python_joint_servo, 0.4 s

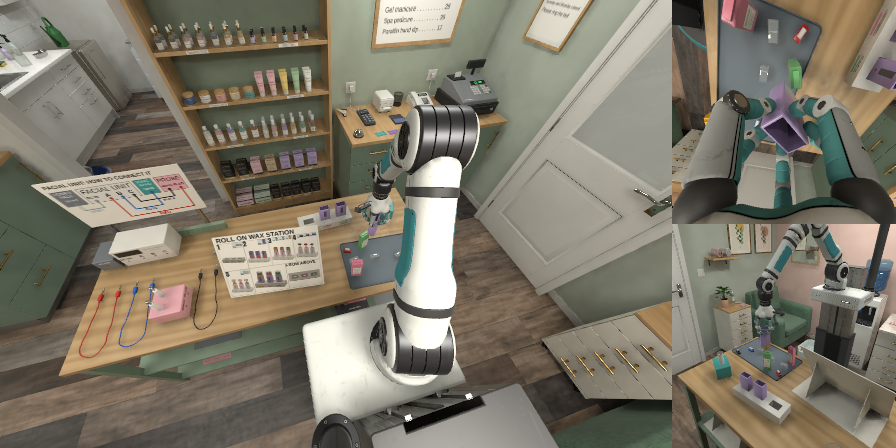R joints 16 35 108 -1 37 23, 552 -142 250, 0 -1 -100, 79 -62 0, 47, tips 0 -29 146, 22 -7 145, 21 25 147, -21 25 146, -21 -7 146. Torso joints 925. Base. Head -14 53. Camera 15 168 1003, 59 -15 -80, -25 -97 0
arm.servo_j([0.279, 0.606, 1.882, -0.009, 0.654, 0.396])
arm.gripper.move(0.047)
arm.move_thumb(0.000, -0.029, 0.146)
arm.move_index(0.022, -0.007, 0.145)
arm.move_middle(0.021, 0.025, 0.147)
arm.move_ring(-0.021, 0.025, 0.146)
arm.move_little(-0.021, -0.007, 0.146)
torso.move(0.925)
base.move(0.000, 0.000, 0.000)
head.move(-0.249, 0.920)

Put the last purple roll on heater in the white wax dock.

arm.servo_j([0.139, 0.692, 1.732, -0.004, 0.717, 0.729])
arm.gripper.move(0.032)
arm.move_thumb(0.000, -0.017, 0.141)
arm.move_index(0.011, -0.010, 0.141)
arm.move_middle(0.004, 0.018, 0.140)
arm.move_ring(-0.005, 0.019, 0.141)
arm.move_little(-0.010, -0.011, 0.140)
